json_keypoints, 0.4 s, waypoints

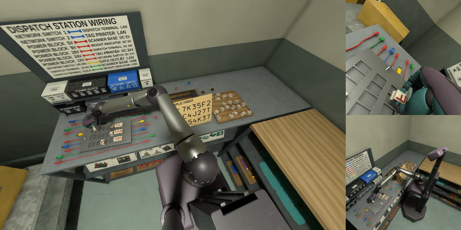R 545 525 63, 14 14 -98, 9 98 15, 9, tips 15 29 124, 16 61 125, 6 45 62, -10 43 56, -22 42 51. Base. Camera 11 133 772, 53 -18 -83, -32 -95 0
{"arm": {"points": [528.5, 507.7, 180.7, 543.9, 510.5, 60.9, 546.7, 538.6, 65.3], "thumb": [15.0, 29.3, 124.0], "index": [15.5, 60.7, 125.1], "middle": [6.4, 45.1, 62.4], "ring": [-10.0, 43.2, 55.8], "little": [-22.1, 41.7, 50.7]}, "base": [0.0, 0.0, 0.000]}

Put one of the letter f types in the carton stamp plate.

{"arm": {"points": [531.8, 510.1, 169.5, 546.7, 517.0, 50.2, 549.0, 536.6, 53.3], "thumb": [16.7, 45.7, 118.3], "index": [18.2, 44.6, 119.4], "middle": [6.4, 45.1, 62.3], "ring": [-10.1, 43.5, 55.7], "little": [-21.8, 41.7, 50.6]}, "base": [0.0, -0.2, 0.000]}
